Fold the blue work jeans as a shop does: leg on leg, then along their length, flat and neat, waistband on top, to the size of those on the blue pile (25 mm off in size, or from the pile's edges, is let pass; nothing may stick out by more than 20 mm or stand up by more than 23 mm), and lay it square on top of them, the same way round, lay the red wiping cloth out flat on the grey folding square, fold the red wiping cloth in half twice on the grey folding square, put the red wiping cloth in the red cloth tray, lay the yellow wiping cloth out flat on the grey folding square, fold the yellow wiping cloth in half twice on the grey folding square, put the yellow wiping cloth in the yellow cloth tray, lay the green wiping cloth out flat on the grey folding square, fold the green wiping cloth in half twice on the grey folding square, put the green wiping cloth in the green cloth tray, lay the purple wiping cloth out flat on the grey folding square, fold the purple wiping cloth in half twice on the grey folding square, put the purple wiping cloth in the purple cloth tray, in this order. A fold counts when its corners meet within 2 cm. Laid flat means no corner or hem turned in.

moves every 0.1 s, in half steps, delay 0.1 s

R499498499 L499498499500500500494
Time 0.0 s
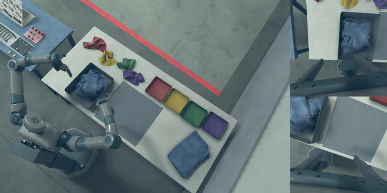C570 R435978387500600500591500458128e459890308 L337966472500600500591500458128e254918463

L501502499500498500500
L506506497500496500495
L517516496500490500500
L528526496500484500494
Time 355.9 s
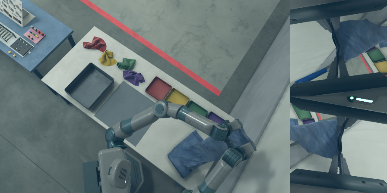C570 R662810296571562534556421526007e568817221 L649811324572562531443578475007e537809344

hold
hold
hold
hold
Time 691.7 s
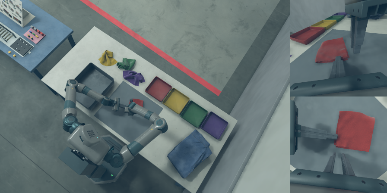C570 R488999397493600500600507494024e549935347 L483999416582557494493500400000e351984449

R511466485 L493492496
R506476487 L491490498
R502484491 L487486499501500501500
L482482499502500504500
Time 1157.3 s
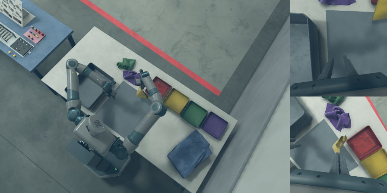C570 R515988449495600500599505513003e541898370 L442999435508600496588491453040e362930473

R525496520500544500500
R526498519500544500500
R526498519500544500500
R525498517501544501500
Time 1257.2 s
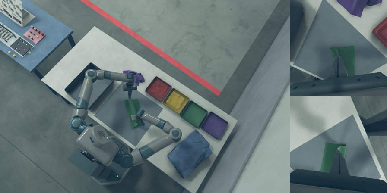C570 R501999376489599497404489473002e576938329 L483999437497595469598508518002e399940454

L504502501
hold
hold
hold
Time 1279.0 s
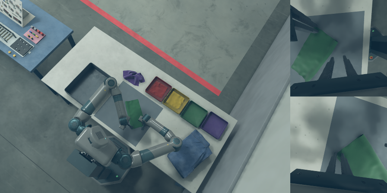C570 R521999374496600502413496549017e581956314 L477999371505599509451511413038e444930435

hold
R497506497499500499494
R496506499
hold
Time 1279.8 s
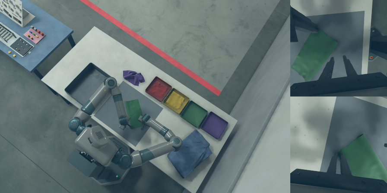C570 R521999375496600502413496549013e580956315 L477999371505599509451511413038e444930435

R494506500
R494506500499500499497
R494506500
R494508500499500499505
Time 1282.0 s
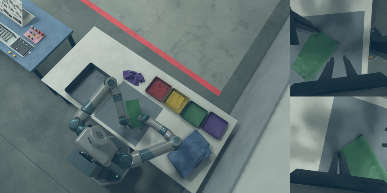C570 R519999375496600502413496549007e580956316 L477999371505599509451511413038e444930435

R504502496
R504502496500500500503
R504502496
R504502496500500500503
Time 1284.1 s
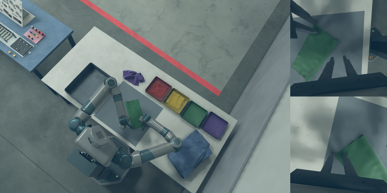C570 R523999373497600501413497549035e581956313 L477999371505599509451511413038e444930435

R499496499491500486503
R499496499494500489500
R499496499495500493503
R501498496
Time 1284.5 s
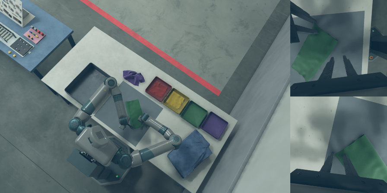C570 R523999373503600497413504549041e579955318 L477999371505599509451511413038e444930435

R503498497499500499504
R504498496
R504498496
hold
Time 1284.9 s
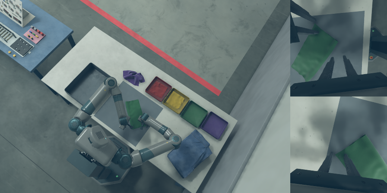C570 R523999373504600497413505549045e579955318 L477999371505599509451511413038e444930435

R503500497501500501500
R501502499504500504500
R501506499505500507504
R499506499506500508500
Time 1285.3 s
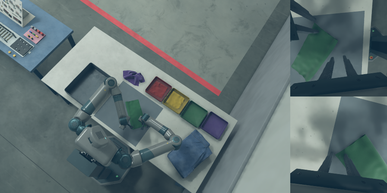C570 R524999373503600498413504549046e580955317 L477999371505599509451511413038e444930435

R497508497506500511497
R497508497505500510500
R497508497505500507500
R497508497502500504500
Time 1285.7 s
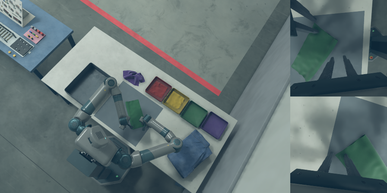C570 R524999373497600501413497549046e581956312 L477999371505599509451511413038e444930435

hold
hold
hold
R496508499500500500503
R496508499501500501495
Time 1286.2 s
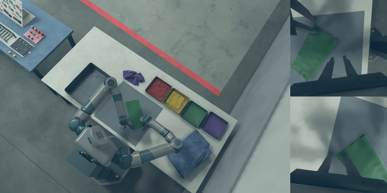C570 R524999373497600501413496549046e582956311 L477999371505599509451511413038e444930435

R497508500
R494508500500500503492
R494508500
R490508502500500503497
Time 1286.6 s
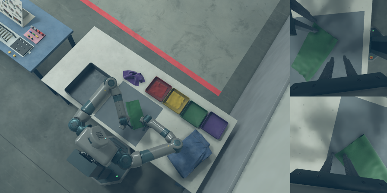C570 R524999372497600502413496549038e582956311 L477999371505599509451511413038e444930435

R489508503
R489508503501500501497
hold
R487508505500500503497
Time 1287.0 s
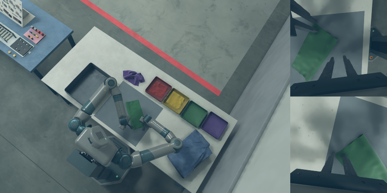C570 R524999373497600502413496549033e582956312 L477999371505599509451511413038e444930435

R487508505
R489508503500500503497
R489508503
R490508502
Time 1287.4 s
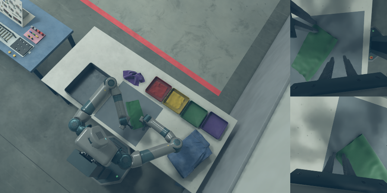C570 R523999373496600502413496549028e581956312 L477999371505599509451511413038e444930435

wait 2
R490508502501500501497
hold
R494508500501500501497
hold
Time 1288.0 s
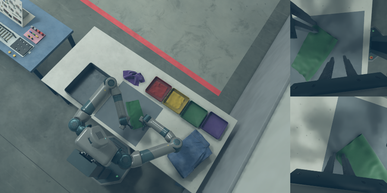C570 R522999374496600502413496549025e581956313 L477999371505599509451511413038e444930435

R496508499
hold
hold
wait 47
R496508499499500501497
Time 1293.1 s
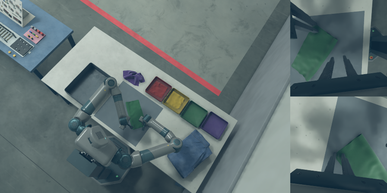C570 R522999374495600502413495549022e581956312 L477999371505599509451511413038e444930435

R493508499
hold
hold
R493508499500500500497
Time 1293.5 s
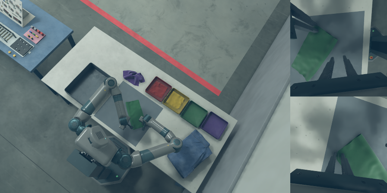C570 R522999374495600502413495549019e581956312 L477999371505599509451511413038e444930435

R492506500
R494506500500500500497
R493506502
R493506502500500500497
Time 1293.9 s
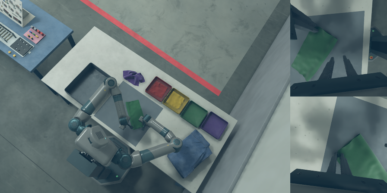C570 R521999374495600503413494549014e581957313 L477999371505599509451511413038e444930435

R492506500
R492506500499500499497
hold
R494506500499500499503
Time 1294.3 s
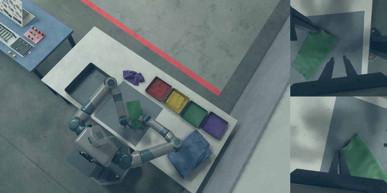C570 R521999374495600503413494549006e581957313 L477999371505599509451511413038e444930435

hold
hold
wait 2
R496506499500498500497
R494506500
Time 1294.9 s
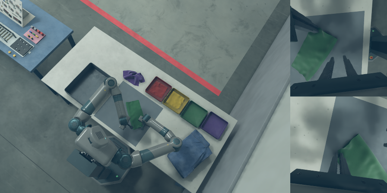C570 R521999375495600502413495549009e581957314 L477999371505599509451511413038e444930435

hold
R496506499500500500505
R496506499500500500504
R494506500
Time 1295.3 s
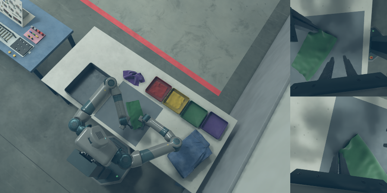C570 R520999375495600502413495549006e581957314 L477999371505599509451511413038e444930435

R494508500499500499495
R493506502
hold
R492506500
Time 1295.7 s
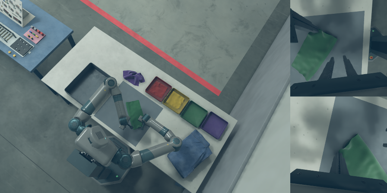C570 R520999375495600502413495549002e580957314 L477999371505599509451511413038e444930435

hold
hold
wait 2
R499504499497500503500 L499500499
R499502499493500507500 L500500497e504494496
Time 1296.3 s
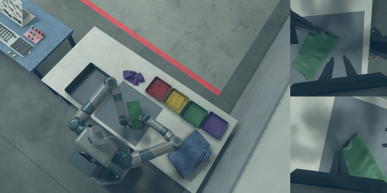C570 R519999375496600502413495549002e580957315 L477999371505599509451511413038e444930435

R501498499489498515500 L504500496499500501500
R501494499485498519500 L505500494
R501492499481498524500e500494500 L510500492499498501500
R500490500480498525500 L512502492
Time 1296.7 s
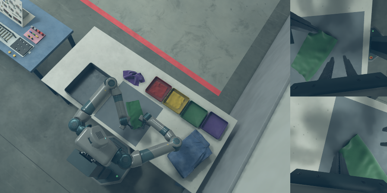C570 R520999375490599498413492548002e581957314 L478999371505600509451510413038e445929434

R499490501480496525500 L514502491497498500500
R497492500480496525500 L514504491
R499494499477494525500 L518504489497500500500
R499494499476494527500 L524504489497500500500
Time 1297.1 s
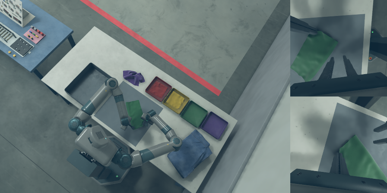C570 R520999375477596487414486548002e580956315 L480999369504600508452509413038e446930433

R497494500474492528500 L529506486
R496492502474492528500 L530508484497500503500
R496494502477494525500 L532510483
R496496499480494522500 L532510483
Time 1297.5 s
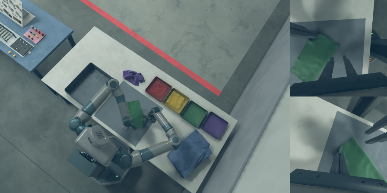C570 R520999375464589473414479547002e578960318 L484999367503600507452507413038e449931431

R496496499485496516500 L530510484497500500500
R497496497489496512500 L529510486
L528512487497500500500
L525512488497500500500
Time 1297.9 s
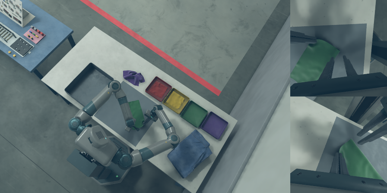C570 R520999375455582464416475547002e576963322 L490999365502600505452506413038e452933429

L525514488
L521512489
L517510491
L512508492
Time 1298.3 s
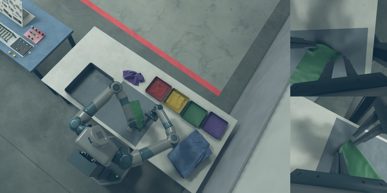C570 R520999375455581463416474547002e576963322 L494999363502600504452504412038e455936427

hold
hold
hold
hold
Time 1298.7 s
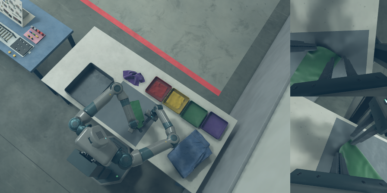C570 R520999375455581463416474547002e576963322 L496999362502600504452505412038e456937426

L496502499499500501505
L494504497499500501504
L494508495
L493508493
L493510493
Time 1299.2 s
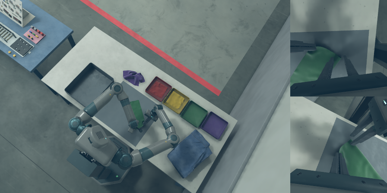C570 R520999375455581463416474547002e576963322 L495999362501600504452504412042e456938426

L494508495
L496510496
L497508497
L497510500
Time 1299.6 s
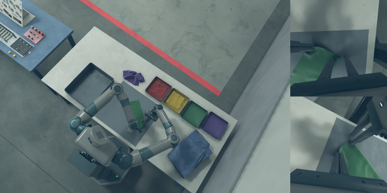C570 R520999375455581463416474547002e576963322 L495999361501600504452504412042e457939425

L497510500
L497510500
L499508499
L499506499
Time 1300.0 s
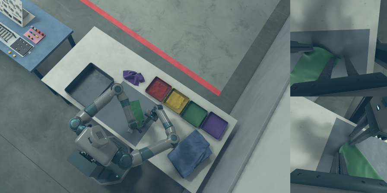C570 R520999375455581463416474547002e576963322 L495999361501600504452504412042e457941425

L499506499
hold
hold
L499506499500500500497
L500506500501500499493
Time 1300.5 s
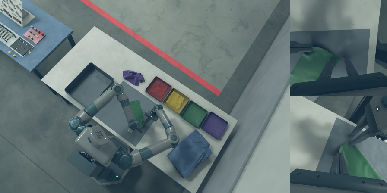C570 R520999375455581463416474547002e576963322 L495999361501600504452504412042e457941425

L500506503
L499506504500500500496
L500506506
L500506508500500500496
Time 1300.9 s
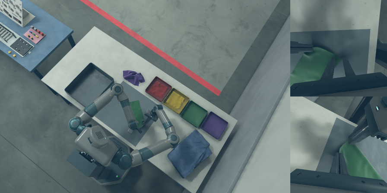C570 R520999375455581463416474547002e576963322 L495999361502600504452504413030e457941425

L500506508
L499506507500500500496
L499506507
L499506507500500500497
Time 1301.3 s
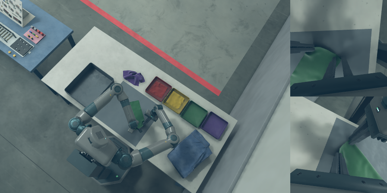C570 R520999375455581463416474547002e576963322 L496999362502600504452504413022e456941426

L500506508
hold
hold
hold
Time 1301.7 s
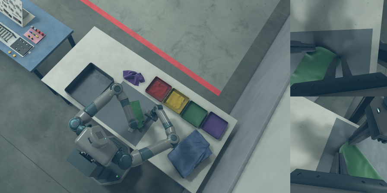C570 R520999375455581463416474547002e576963322 L496999363502600504452505413019e456941426

hold
L497506503500500500497
hold
L499506501
hold
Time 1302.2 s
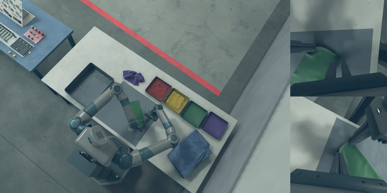C570 R520999375455581463416474547002e576963322 L496999364503600504452505413016e456941426

L499506501500500503497
L497506503
L497506503501500501497
L499506504
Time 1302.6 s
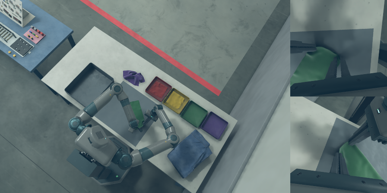C570 R520999375455581463416474547002e576963322 L497999364502600504451505413011e456941426

L499506504500498500497
hold
L497506503500500500504
L499506501500500500500
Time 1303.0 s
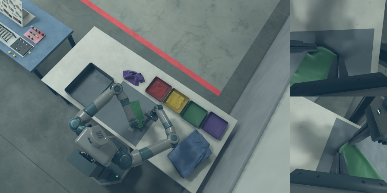C570 R520999375455581463416474547002e576963322 L497999364502600504452505412009e456941426

hold
hold
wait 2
L499506501500500500497
L497506503
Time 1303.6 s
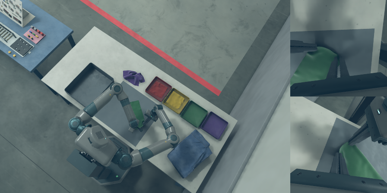C570 R520999375455581463416474547002e576963322 L497999364502600504452505412007e455941426

L497506503500500500505
hold
L497506503500500500497
hold
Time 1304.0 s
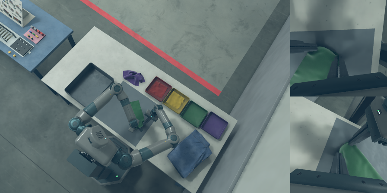C570 R520999375455581463416474547002e576963322 L497999365502600504452505412007e455941426

L497506503
L499506504
hold
L499506504
hold
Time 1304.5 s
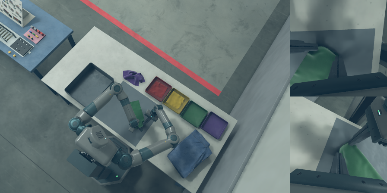C570 R520999375455581463416474547002e576963322 L497999365502600504452505412002e455941427

hold
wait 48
R497498500500502500500 L496504502
R497498500503504500500 L496502502501500499500
R496494502507506498500 L497496503503498497500
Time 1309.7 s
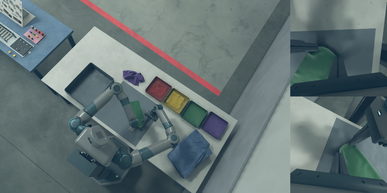C570 R520999375454581463416474547002e576963322 L497999365502600504452505412002e455941427

R494492503513508498500 L496490504503498494500e494488503
R494488503517510496500e517486469 L496482504502496491500
R494488503518512495500 L496476504502496489500
R495484506521514495500 L496470504504496487500
